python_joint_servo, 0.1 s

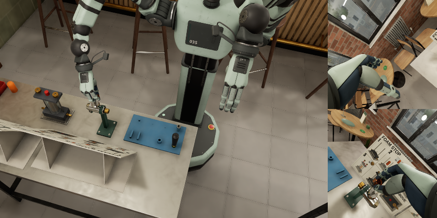R joints 155 29 -31 111 -29 -16 -39, 463 -359 244, -5 21 -98, 97 24 1, 10, tips 12 27 105, 21 50 106, 5 50 105, -8 36 47. L joints 156 5 43 64 62 -45 -32, 551 112 552, 0 0 -100, -100 0 0, 81, tips 13 10 103, 18 -89 104, 3 -89 105, -11 -90 102. Torso joints 832. Base. Camera 1042 43 1126, -56 -12 -82, -27 96 4
right.servo_j([2.708, 0.508, -0.540, 1.943, -0.502, -0.283, -0.684])
right.gripper.move(0.010)
right.move_thumb(0.012, 0.027, 0.105)
right.move_index(0.021, 0.050, 0.106)
right.move_middle(0.005, 0.050, 0.105)
right.move_ring(-0.008, 0.036, 0.047)
left.servo_j([2.730, 0.085, 0.759, 1.125, 1.084, -0.778, -0.551])
left.gripper.move(0.081)
left.move_thumb(0.013, 0.010, 0.103)
left.move_index(0.018, -0.089, 0.104)
left.move_middle(0.003, -0.089, 0.105)
left.move_ring(-0.011, -0.090, 0.102)
torso.move(0.832)
base.move(0.000, 0.000, 0.000)

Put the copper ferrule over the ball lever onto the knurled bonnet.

right.servo_j([2.707, 0.534, -0.568, 1.904, -0.512, -0.319, -0.702])
right.gripper.move(0.000)
right.move_thumb(0.015, 0.044, 0.099)
right.move_index(0.019, 0.039, 0.102)
right.move_middle(0.004, 0.042, 0.102)
right.move_ring(-0.008, 0.035, 0.048)
left.servo_j([2.731, 0.088, 0.759, 1.127, 1.084, -0.776, -0.551])
